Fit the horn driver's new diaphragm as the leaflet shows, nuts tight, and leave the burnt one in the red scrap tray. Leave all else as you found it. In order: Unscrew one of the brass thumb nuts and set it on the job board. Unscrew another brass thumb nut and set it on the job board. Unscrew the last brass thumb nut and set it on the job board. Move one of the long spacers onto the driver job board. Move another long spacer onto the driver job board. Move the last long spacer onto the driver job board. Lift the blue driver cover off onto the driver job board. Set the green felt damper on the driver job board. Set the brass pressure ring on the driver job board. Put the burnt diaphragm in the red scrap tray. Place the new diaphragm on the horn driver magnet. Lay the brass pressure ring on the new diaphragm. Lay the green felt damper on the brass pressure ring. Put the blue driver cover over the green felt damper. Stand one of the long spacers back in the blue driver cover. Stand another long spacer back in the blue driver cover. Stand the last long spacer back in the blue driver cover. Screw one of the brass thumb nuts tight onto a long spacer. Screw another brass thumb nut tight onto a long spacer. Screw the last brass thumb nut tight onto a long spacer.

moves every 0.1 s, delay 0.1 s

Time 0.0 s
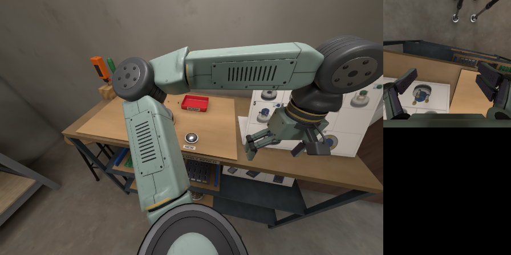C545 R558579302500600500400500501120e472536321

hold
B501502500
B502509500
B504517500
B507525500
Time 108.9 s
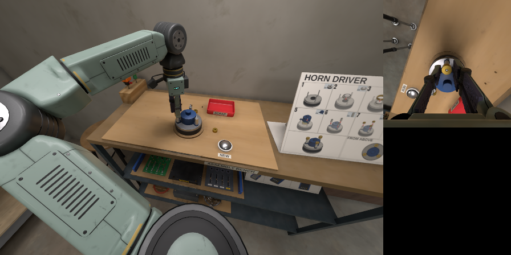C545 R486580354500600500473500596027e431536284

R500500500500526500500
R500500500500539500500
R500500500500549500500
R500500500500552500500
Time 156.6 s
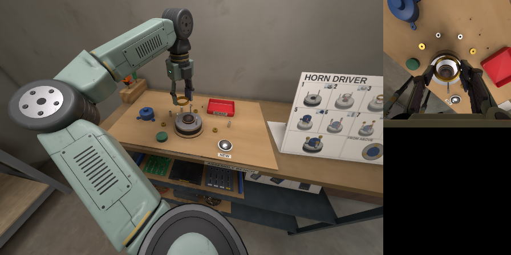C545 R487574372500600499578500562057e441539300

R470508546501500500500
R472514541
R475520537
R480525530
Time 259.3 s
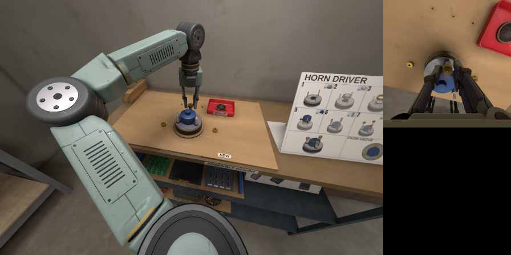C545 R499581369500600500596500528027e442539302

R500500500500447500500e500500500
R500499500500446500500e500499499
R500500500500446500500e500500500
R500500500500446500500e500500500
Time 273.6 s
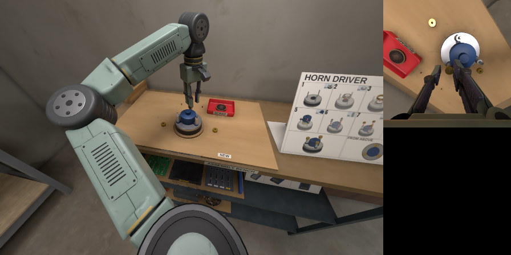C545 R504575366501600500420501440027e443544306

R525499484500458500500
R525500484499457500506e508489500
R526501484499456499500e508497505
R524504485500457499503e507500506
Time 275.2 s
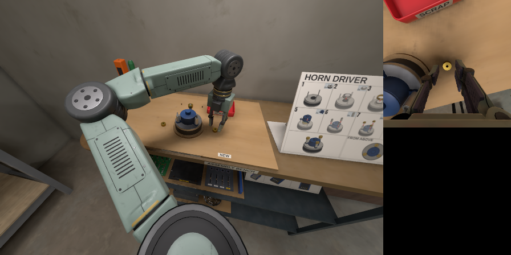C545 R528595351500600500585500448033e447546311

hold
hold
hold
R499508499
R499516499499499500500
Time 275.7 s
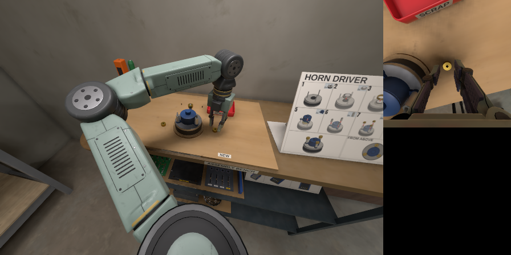C545 R527597351500600500585500448032e447546311

R500515500
R501509500500500500500
R500504499
hold
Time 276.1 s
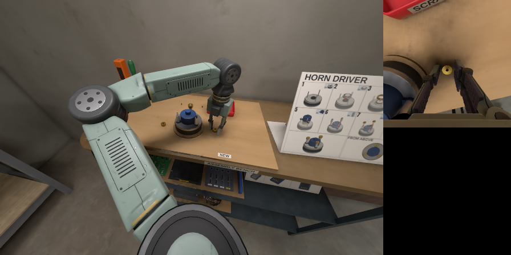C545 R528601351500600499585500448032e447548312

hold
R500500500500500500479
hold
hold
hold
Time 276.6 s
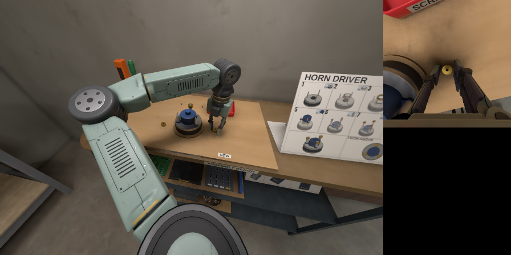C545 R527601351500600499585500448027e447548311

hold
hold
hold
hold
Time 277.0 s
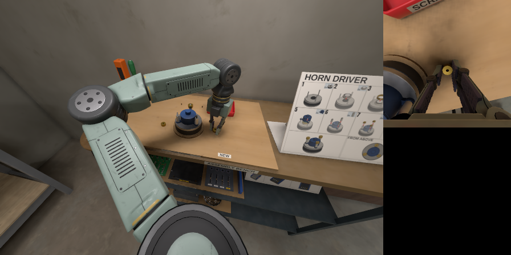C545 R527601351500600499585500448021e447548311

hold
hold
R500489500500494500500
R499477500500485500500
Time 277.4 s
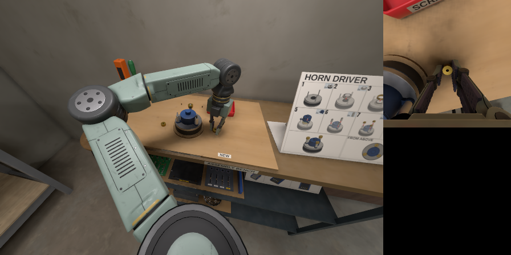C545 R527601351500600499586500449020e447547311

R498473500500472500500e502485494
R498474500500462500500e502491497
R497475500500457500500e501492497
R495475500500456500500e501492496
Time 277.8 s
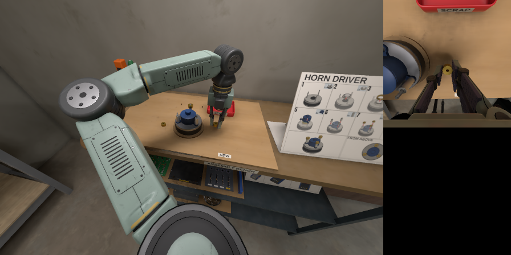C545 R527591351500600500599500485020e447543309

R492476500500456501500e500487491
R490478499500455500500e498491492
R487479499500455500500e495491490
R484482499500456500500e494496492
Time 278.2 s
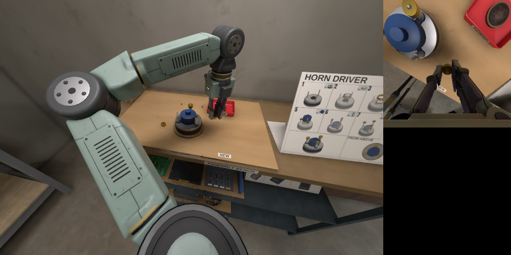C545 R523579351500600500582499557020e446537305

R480485499500455501500e492494487
R477490500499455500500e489497486
R475495499499457500500e487500486
R474500499500461501500e487498483
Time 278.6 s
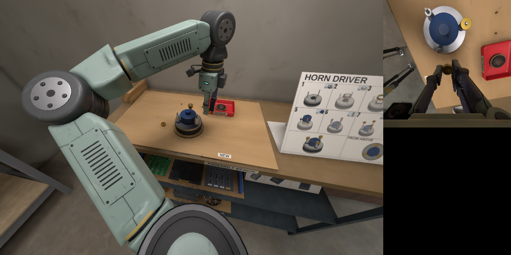C545 R514573350501600500527500596020e442536299

R481505499500475501500
R488507499500488500500
R495506500
hold
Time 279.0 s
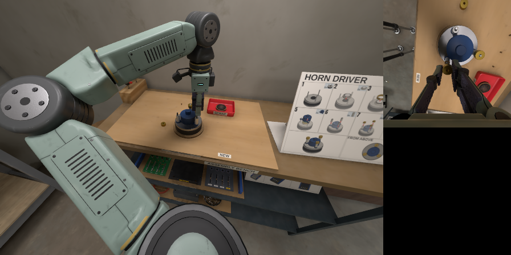C545 R507575350500600500496500600020e438536295

hold
hold
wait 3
R500500500500497500500
R499501499500493500500
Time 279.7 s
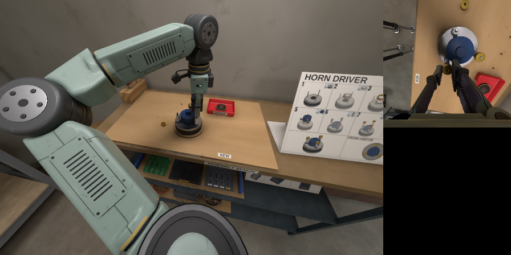C545 R506575350500600500495500600020e438536295

R499502498500493500500
R499503499500496500500
R500505500
R500505500
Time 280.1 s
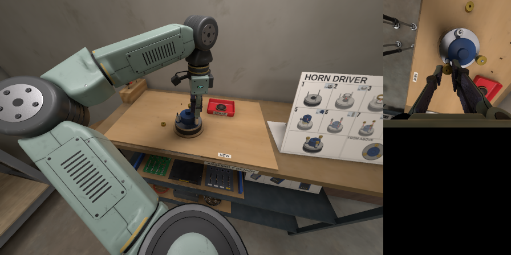C545 R506577349500600500487500599020e438535294

R500505500
R500505500
R500505500
R500505500
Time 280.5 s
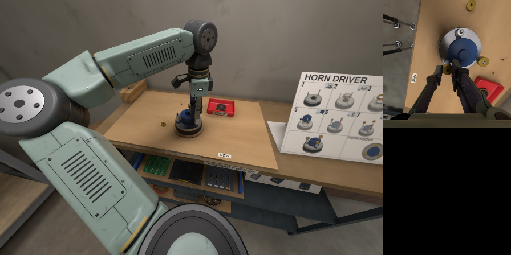C545 R506579349500600500487500599020e437536294

R500504500
hold
hold
R500502500500513500500
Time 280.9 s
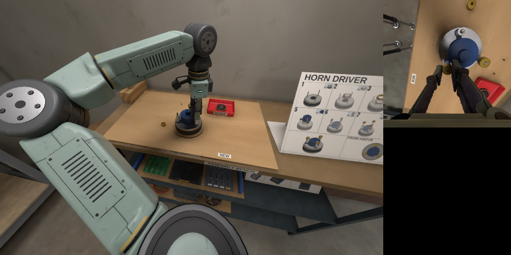C545 R506580349500600500487500599020e437536294

R500502500500527500500
R500502500500540500500
R500503500500549500500e497525515
R500503500500555500500
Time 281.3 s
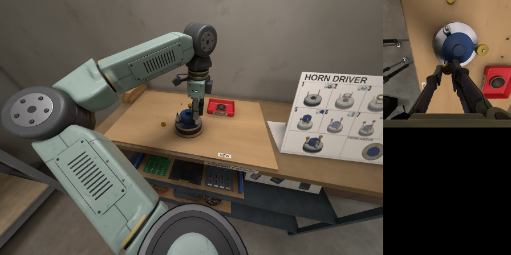C545 R506580349500600500541500591020e436544298

R500503500500556500500e499511506
R500503500500556500500e500499499
R500503500500555500500e500501500
R501503500500555500500e500503502
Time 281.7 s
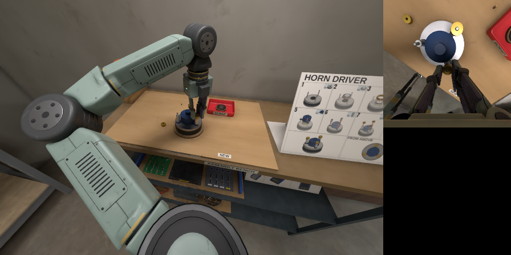C545 R506580350500600500595500532020e436546300

R501503500500556500500e500505503
R501503500500555500500e499500499
R500503500500556500500e499501499
R500503499500554500500e499501499
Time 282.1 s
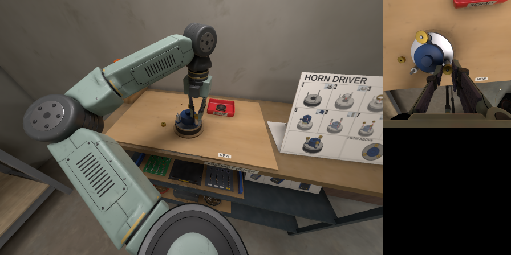C545 R506580350500600501587500451020e436547300

R501503499500554500500e500499499
R501503499500556500500e500502501
R500503500500555500500e500500500
R500503500500556501500e500504502
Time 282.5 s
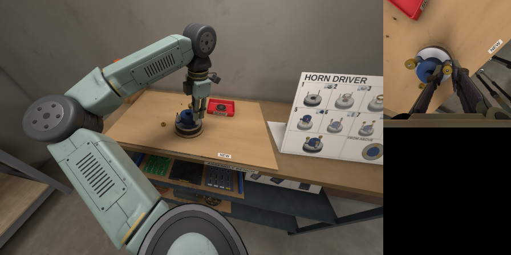C545 R506580350501600501523500403020e436547300

R500503500500555501500e500502501
R500503500499556500500e500502501
R500503499500554500500e500500500
R500503499500555500500e499499499
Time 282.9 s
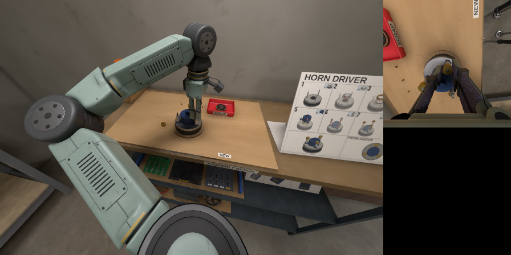C545 R506580350501600501445501417020e436547300

R500503500499555500500e500501501
R500503500500556500500e500499499
R499503500500554500500e500501500
R499503500500555501500e500500500
